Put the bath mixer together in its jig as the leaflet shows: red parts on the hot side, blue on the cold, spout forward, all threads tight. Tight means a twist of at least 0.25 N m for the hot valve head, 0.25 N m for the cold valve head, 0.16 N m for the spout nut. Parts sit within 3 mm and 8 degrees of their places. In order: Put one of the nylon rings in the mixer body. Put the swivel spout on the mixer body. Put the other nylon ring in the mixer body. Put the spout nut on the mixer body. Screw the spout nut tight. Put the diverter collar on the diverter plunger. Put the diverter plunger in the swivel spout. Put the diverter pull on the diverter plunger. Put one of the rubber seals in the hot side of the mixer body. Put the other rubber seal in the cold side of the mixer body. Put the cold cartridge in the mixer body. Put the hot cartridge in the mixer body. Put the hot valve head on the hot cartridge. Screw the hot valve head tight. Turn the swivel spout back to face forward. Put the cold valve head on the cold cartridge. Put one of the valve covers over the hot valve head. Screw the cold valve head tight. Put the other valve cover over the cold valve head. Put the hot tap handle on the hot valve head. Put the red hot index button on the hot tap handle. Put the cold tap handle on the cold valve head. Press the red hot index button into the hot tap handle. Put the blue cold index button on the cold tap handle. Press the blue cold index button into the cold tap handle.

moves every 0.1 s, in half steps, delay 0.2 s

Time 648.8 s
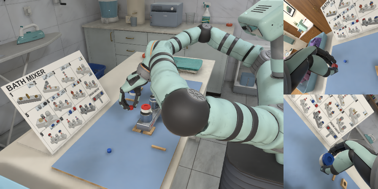C530 R487623476499600500404499528034t513515605i520562605m505562605e575562505 L488597402500600500596500529009t512472604i520450605m506450605e520558333

R551464498500480500500
R557472496499474498500
R562478495499472498500
R564482496500474500500
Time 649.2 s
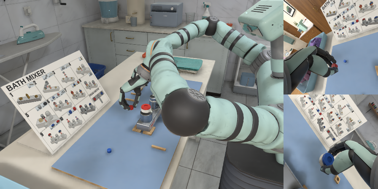C530 R497613475499600501401499516034t513515605i520562605m505562605e583556511 L489597402500600500596500529009t513472604i520450605m505450605e520558333

R562488495500474500500
R556496494499474498500
R543504494499484498500
R532510497
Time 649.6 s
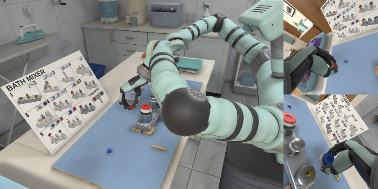C530 R510610475498600500400498495034t513515605i520562605m505562605e594555519 L489597402500600500596500529009t513472604i520450605m505450605e520558333

R524514497
R518516497
R511510499
R504502499
